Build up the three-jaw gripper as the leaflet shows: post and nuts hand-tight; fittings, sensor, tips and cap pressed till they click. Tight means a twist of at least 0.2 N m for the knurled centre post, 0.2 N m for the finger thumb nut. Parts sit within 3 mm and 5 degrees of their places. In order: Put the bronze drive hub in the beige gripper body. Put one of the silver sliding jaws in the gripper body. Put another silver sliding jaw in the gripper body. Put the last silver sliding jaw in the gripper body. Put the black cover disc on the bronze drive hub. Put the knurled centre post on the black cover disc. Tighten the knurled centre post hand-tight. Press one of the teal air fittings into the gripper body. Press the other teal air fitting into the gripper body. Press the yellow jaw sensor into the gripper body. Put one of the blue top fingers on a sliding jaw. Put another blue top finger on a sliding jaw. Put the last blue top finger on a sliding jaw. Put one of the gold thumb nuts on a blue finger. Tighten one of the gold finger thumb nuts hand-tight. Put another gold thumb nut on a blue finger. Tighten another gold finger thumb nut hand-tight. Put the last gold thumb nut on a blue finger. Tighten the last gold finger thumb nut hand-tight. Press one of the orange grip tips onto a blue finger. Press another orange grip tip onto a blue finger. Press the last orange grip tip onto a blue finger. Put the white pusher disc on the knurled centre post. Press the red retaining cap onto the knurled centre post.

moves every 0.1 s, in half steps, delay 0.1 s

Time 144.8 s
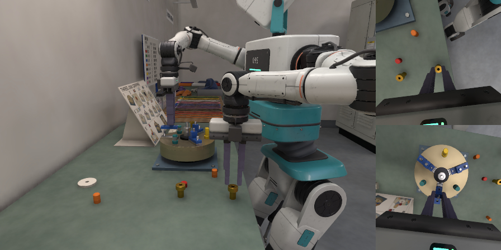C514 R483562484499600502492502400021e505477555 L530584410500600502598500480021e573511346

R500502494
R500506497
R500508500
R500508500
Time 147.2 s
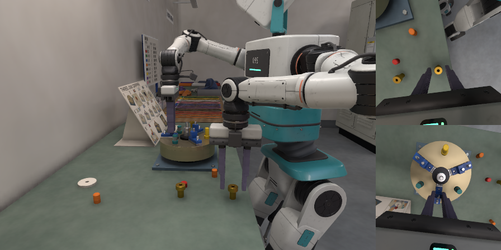C514 R483569483499600502492502400021e504480553 L530587410500600502598500480046e573513346

L500500500500500500460
L500500500500500500466
hold
hold
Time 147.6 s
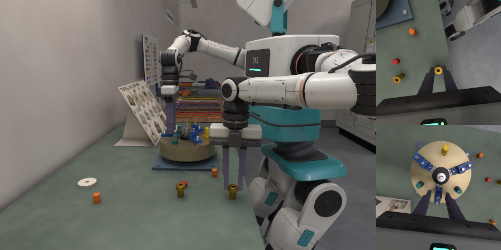C514 R483569483499600502492502400046e504480553 L530587410500600502598500480026e573513346

R500494500 L500498500
R500482500 L500492500
R500470500 L498486501500496500500
R500458500 L496482508500488500500
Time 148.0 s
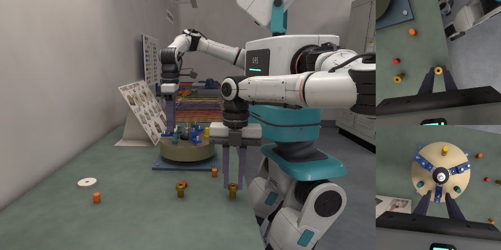C514 R483567483499600502492502400046e504480554 L530586410501600502598500481026e573512346

R501458504500506500500 L493478519500478500500
R501476517500522500500 L487472532500470500500
R507494539500540500500 L482466544500462500500
R512504571500554500500e522486560 L477458556500458500500
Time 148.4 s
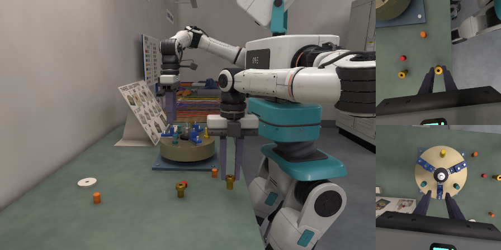C514 R483560486499600502481502402046e506476556 L527581415500600502600500499026e568512348

R517510598500562500500e533488585 L473456564500456500500
R520516614500566500500e543496600 L471456569500454500500
R522520620499566498500e551506604 L471458571500454500500
R522522623499564498500e558514603 L471458571500456500500
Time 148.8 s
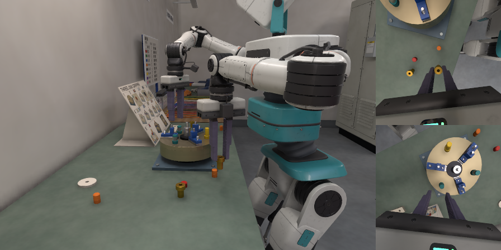C514 R488563512500600501434501425046e516475579 L520570431500600501593500536026e546510359

R522522623502564499500 L471458571500456500500
R522522620502562499500e568546597 L471458571501456502500
R521522618502560499500e574568594 L470460570501454502500
R519522622502560499500e585578588 L471460571500454500500
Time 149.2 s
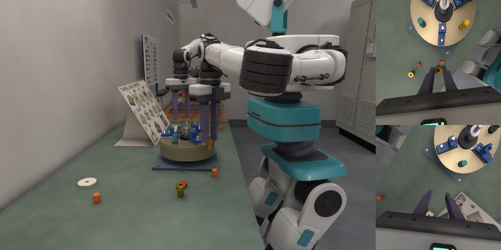C514 R493567535500600500409501459046e527481596 L514562444499600501579500562026e535507369

R519524625502560499500 L474462569500454500500
R521524624502560499500 L476468562501456502500
R522524623503562500500 L479474552501460502500
R522526623504562499500 L482482541501466502500
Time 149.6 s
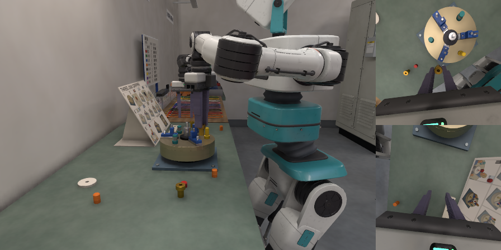C514 R498572561501600499400501503046e548497613 L508555458499600501553500584026e524501383

R521526621503562497500 L488492529500472500500e488484526
R519526622502566499500 L492502515500480500500
R518526618503566500500 L497508505501490502500
R518526602504560499500 L500512503501496502500
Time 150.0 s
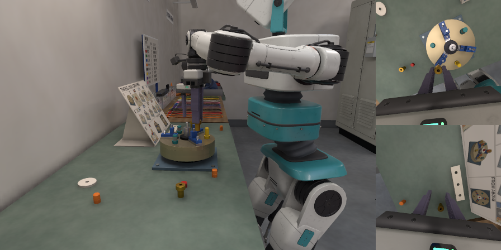C514 R504579590501600498417502555046e573514619 L506554463499600501536500593026e521498389

R513522581503552497500 L500512500
R509518558502544499500 L500510500
R504516536503532500500 L500508500
R501514517503518500500
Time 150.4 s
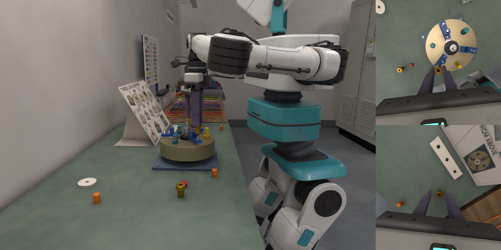C514 R507583602501600498438502578046e579517618 L505556463498600501536500593026e521499389

R498512504 L499502498
R500508500500502500500
R500506500
L502500499
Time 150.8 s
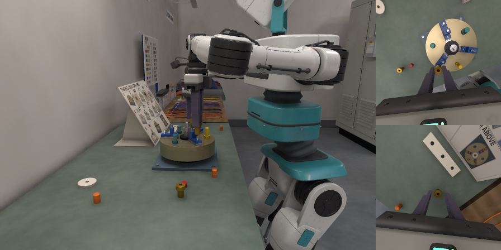C514 R507586604502600499442502582046e580517618 L505556463498600501536500593026e521500389

hold
L500500500
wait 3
L498500501
L498502501
L500504500
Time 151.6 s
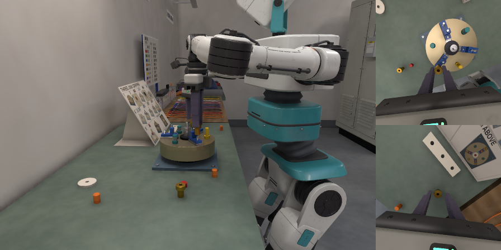C514 R507586604502600499442502581046e579517618 L505557463498600501536500593026e521500389

L500506500
L500508500
L500508500
L500508500
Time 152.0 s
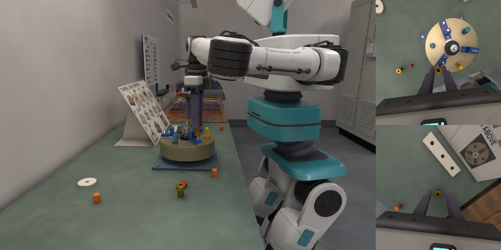C514 R507586604501600499442502581046e579517618 L505558463498600501536500593026e521500389

L500510500
L500510500
L500508500
L500508500
